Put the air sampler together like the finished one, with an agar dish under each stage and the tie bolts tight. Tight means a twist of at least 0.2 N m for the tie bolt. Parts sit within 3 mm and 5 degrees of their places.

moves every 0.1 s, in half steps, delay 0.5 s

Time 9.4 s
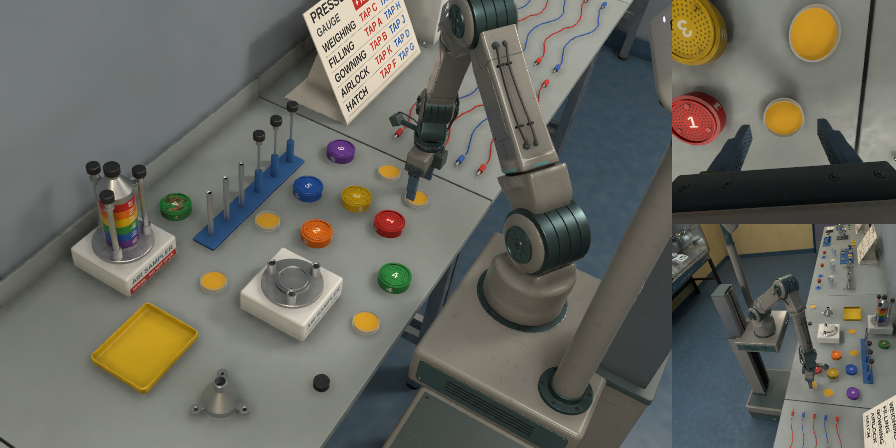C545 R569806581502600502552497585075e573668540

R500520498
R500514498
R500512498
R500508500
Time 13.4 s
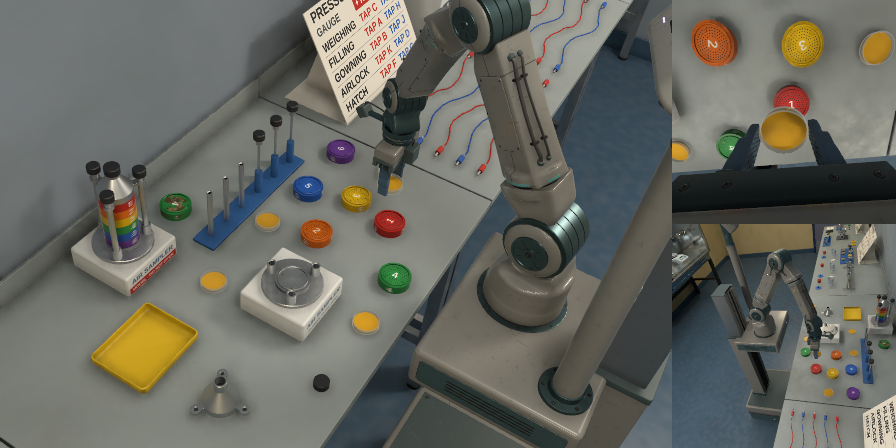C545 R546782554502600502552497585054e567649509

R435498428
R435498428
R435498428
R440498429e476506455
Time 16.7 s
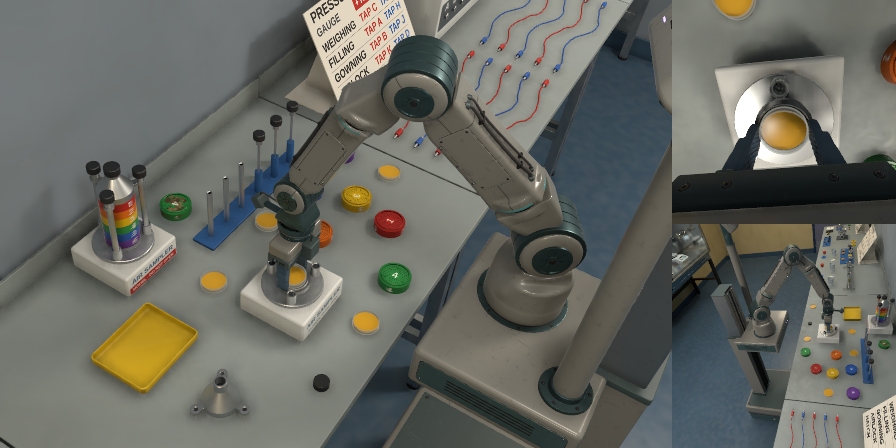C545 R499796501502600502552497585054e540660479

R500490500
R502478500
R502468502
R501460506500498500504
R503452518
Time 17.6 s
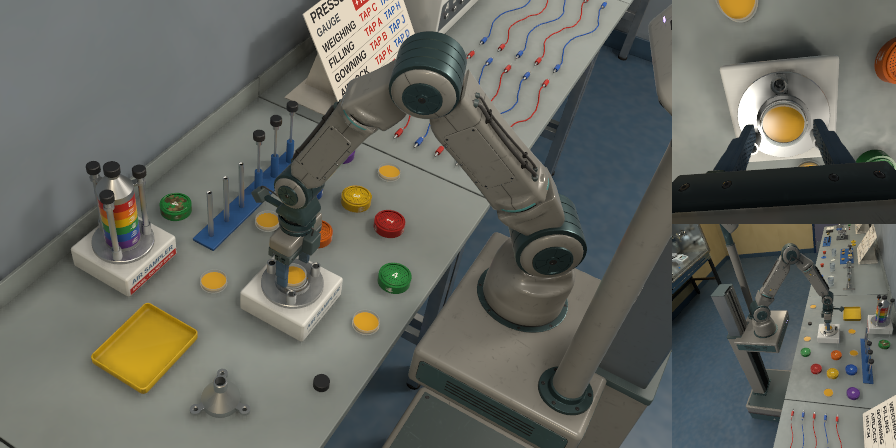C545 R499791501501600502552497585066e542658478

R521500590500490500503
R521504590500490500500
R519504590500488500500
R519504590500488500500
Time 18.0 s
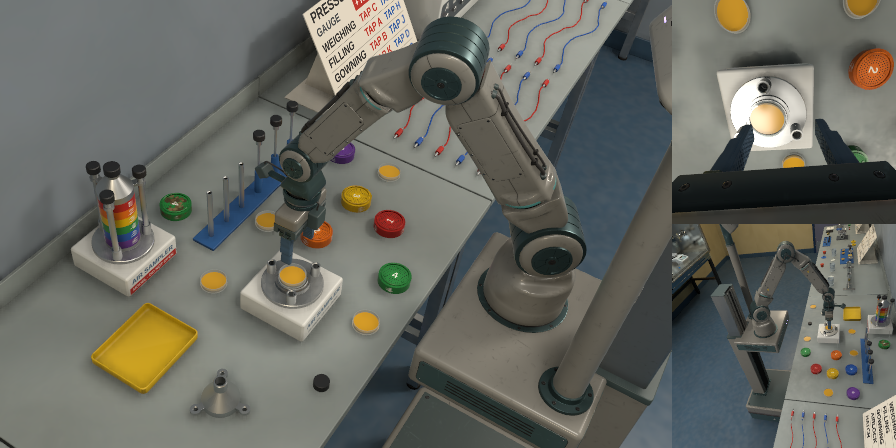C545 R501782509501600502549497587070e549653480

R521504592500490500504
R521502590500490500500
R519502590500490500500
R521504590500490500500
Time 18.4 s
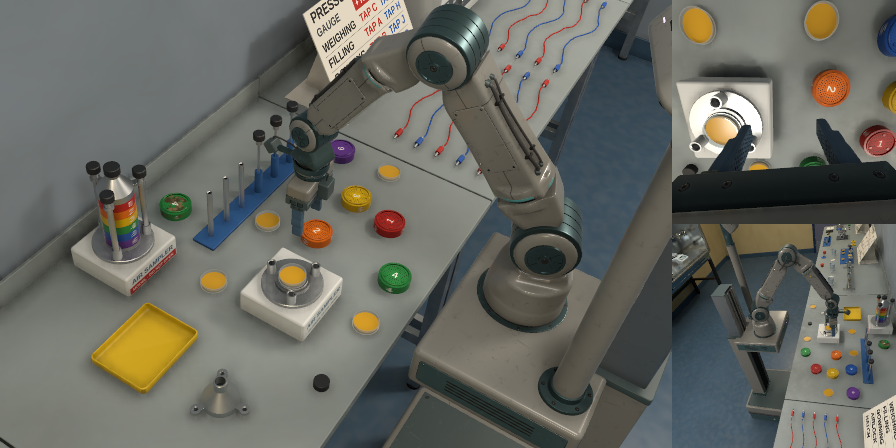C545 R505782528502600502542497591073e550654490

R521506590502488502504e500520549
R523506589502488500500
R521504590500490500500
R521502590500490500500
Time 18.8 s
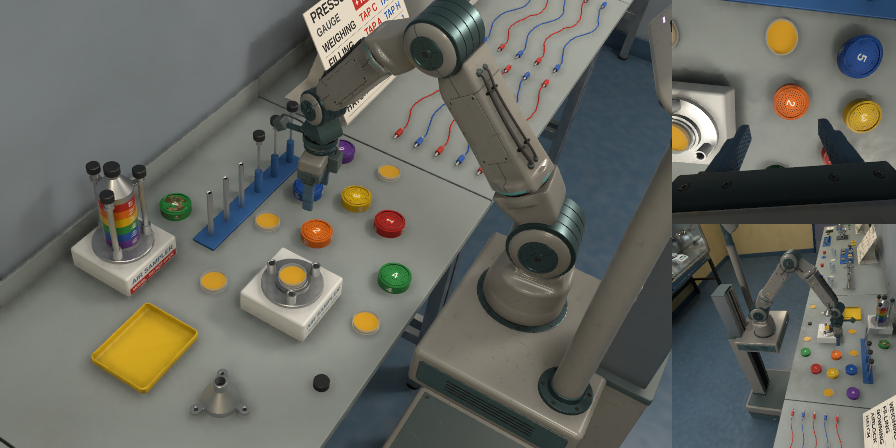C545 R509782547502600502534498594077e550657502

R521502590500490500504
R521502590500490500500
R521504590500490502500
R521504592502490502500
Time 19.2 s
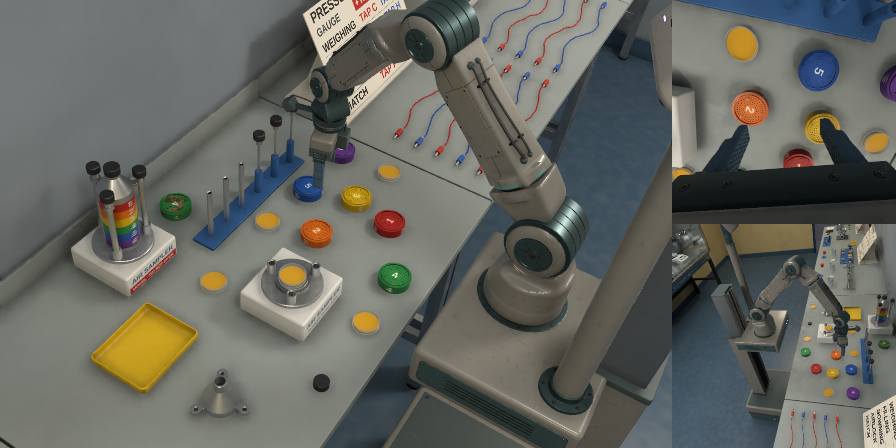C545 R513784566501600502526497596081e551661513

R519504590502490500503
R518504586500490500500
R518508584500490500500
R519518576502490500500
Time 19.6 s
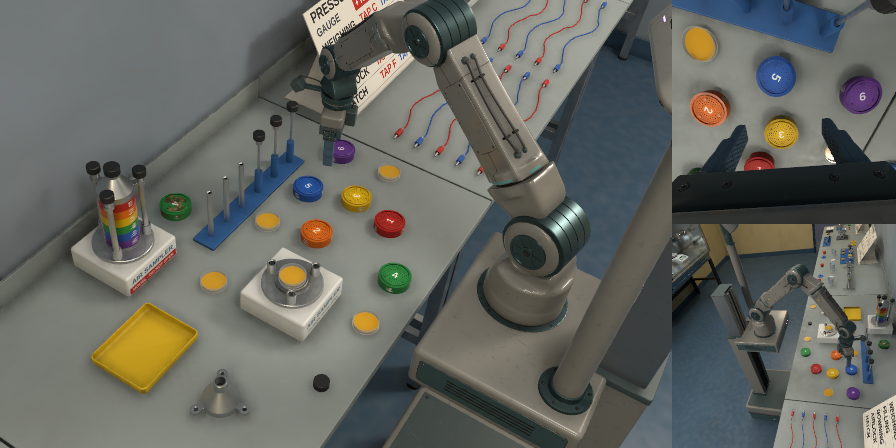C545 R518784585501600502519498598085e553667525

R515530564502492500500
R512542547500494502500
R507550531500496502505
R503550516
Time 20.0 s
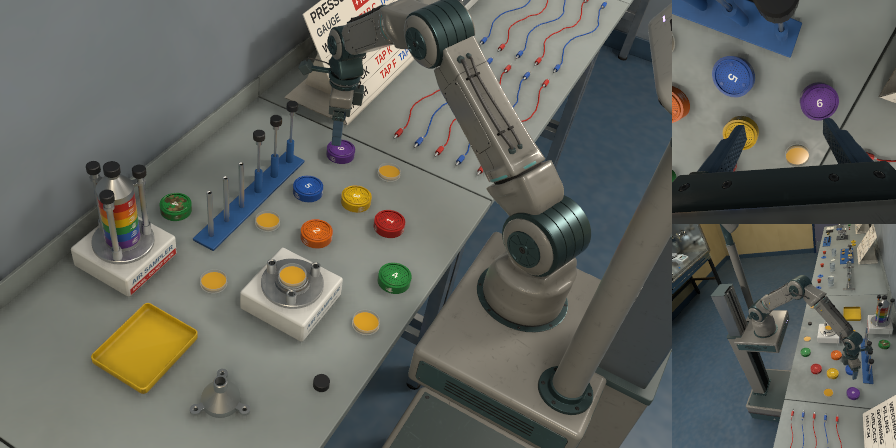C545 R522785604501600502511498599088e555676537

R501546506
R502540500500500500497
R502534500
R500526500
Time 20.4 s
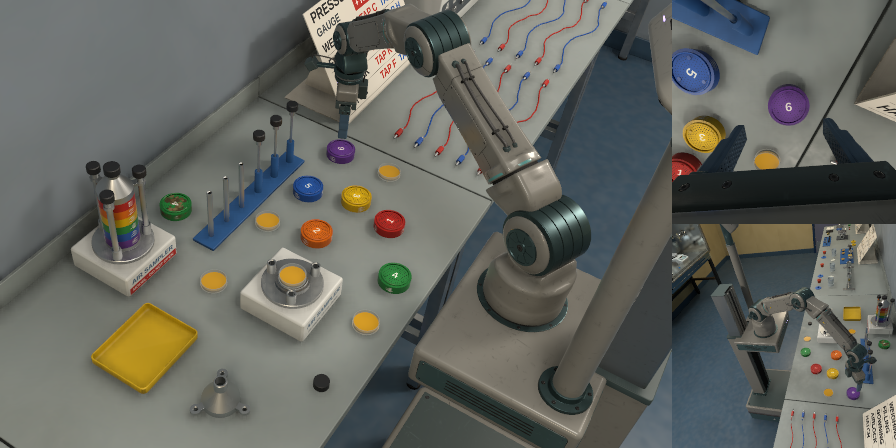C545 R525792617500600502506498600088e557687546

R498520498
R498516498
R500514498
R500510500
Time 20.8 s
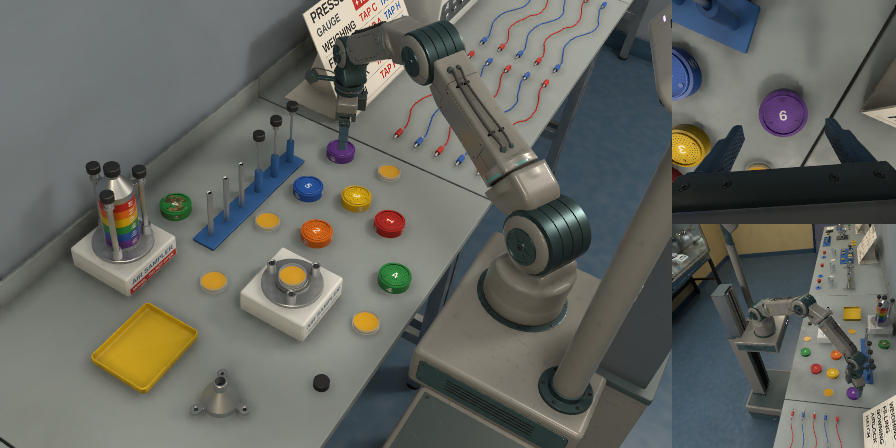C545 R525802618500600502505498600090e557694550

hold
hold
R500498500
hold
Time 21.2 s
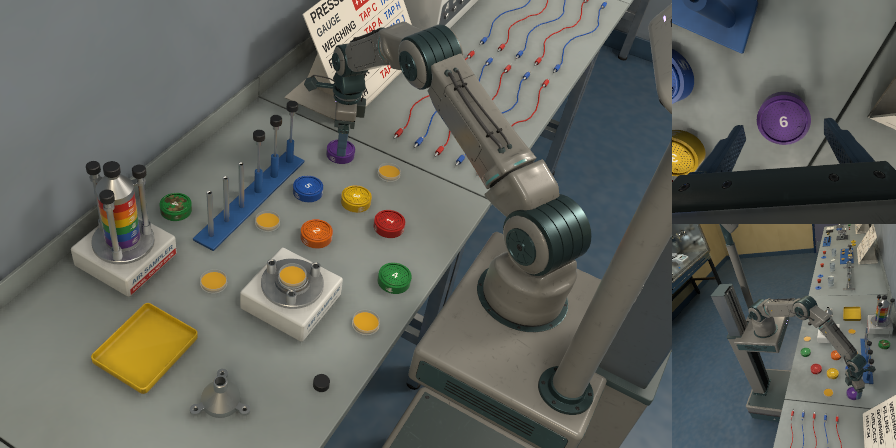C545 R525806618500600502505498600090e556697551

hold
R500508500500500500503e491506495
R500516500502500500494
R500524498502500500495
R500524498
R500522500500500500494
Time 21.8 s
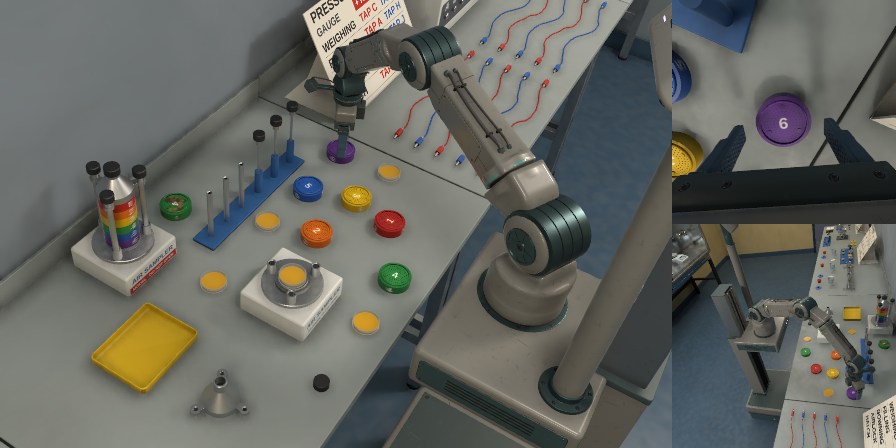C545 R525807618500600502505498600090e556698551

R498518500
R498514500500500500496
R498512500
R500508498
